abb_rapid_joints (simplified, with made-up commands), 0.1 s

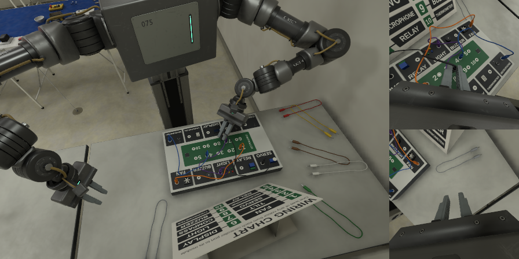R joints 106 64 -111 114 -64 5 -92, 488 -371 232, 17 23 -96, 80 -60 -1, 22. L joints 69 45 -109 136 -21 -44 -97, 382 95 134, 35 -59 -73, -86 -50 -1, 11. Torso joints 793. Base. Camera 774 -129 831, -55 15 -82, 36 93 -6
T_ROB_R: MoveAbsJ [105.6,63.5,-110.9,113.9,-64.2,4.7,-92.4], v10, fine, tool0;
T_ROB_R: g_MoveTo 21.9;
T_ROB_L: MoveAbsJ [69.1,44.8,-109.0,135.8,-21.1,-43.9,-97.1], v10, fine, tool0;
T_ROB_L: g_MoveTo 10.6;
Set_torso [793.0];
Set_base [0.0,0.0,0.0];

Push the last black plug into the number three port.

T_ROB_R: MoveAbsJ [105.7,63.5,-110.8,114.2,-64.3,4.6,-92.1], v20, fine, tool0;
T_ROB_L: MoveAbsJ [66.9,40.8,-108.4,132.7,-20.5,-45.5,-97.5], v200, fine, tool0;
T_ROB_L: g_MoveTo 0.0;
Set_base [0.1,0.0,0.0];
